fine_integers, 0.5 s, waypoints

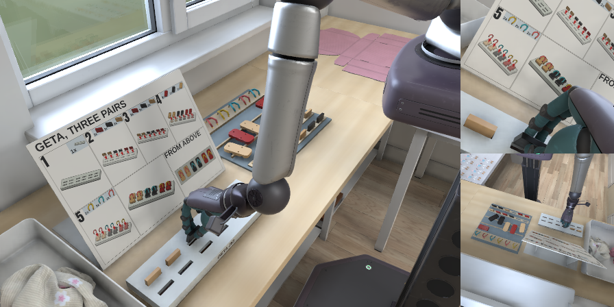R 418 402 57, 23 11 -97, 97 -15 21, 3, tips 14 37 124, 23 55 126, 6 56 125, -10 43 56, -22 42 51. Base. Camera 58 839 703, 41 -67 -61, -85 -52 0
41822,40196,5670,22955,20057,3719,345,1431,3708,12423,2347,5473,12564,639,5632,12468,-1013,4348,5562,-2218,4213,5087,0,0,0

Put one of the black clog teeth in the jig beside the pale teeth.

41532,40139,4912,23172,19693,4222,0,1616,4903,12024,2276,4887,12317,599,5161,12241,-1025,4373,5548,-2180,4213,5079,-3,38,1
